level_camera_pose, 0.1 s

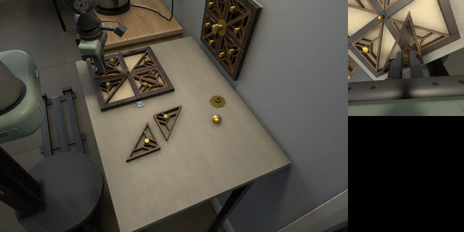R -209 501 581, 2 100 6, -5 6 -100, 12. Camera 1403, 3 79 62, 100 -4 0
R448625395502600506495506400012

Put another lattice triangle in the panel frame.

R445626403503600507511506401000
